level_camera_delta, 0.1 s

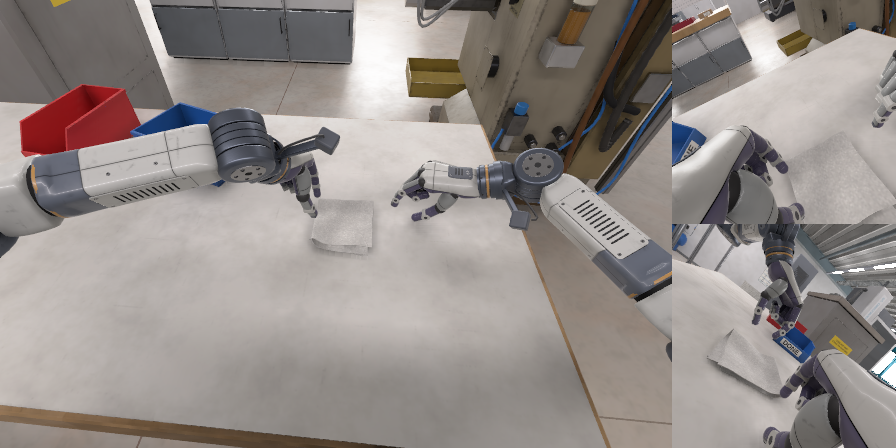R 140 454 460, -51 85 14, -82 -53 22, 22, tips 15 21 124, 15 72 126, 7 44 74, -10 40 66, -21 39 59. L -39 416 443, 27 96 -2, -8 0 -100, 22, tips 15 -21 124, 15 -73 125, 7 -43 74, -10 -40 65, -22 -39 59. Base. Camera 488, 0 73 68, 100 0 0

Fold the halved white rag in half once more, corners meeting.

R501501500500500500499t500500500i500500500m500500500r500500500l500500500 L496499496500500497501t500500500i500500500m500500500r500500500l501500500 B500500500
